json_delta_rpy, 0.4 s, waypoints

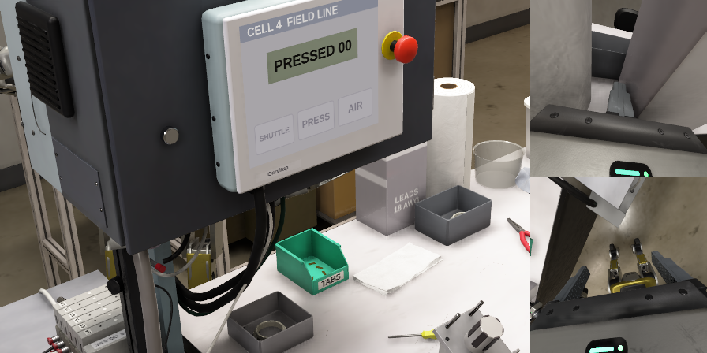R 341 11 296, 0 0 -100, 0 -100 0, 110. L 100 701 40, 78 57 -26, 59 -81 0, 0. Camera 2001 717 1033, -88 -18 -44, -17 98 -6

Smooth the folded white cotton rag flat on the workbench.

{"right": {"position": {"x": 0.5, "y": -0.4, "z": -0.2}, "rotation": {"roll": 0.0, "pitch": 0.1, "yaw": 0.0}}, "left": {"position": {"x": 39.8, "y": -38.2, "z": -1.0}, "rotation": {"roll": 0.0, "pitch": 0.0, "yaw": -0.7}}}
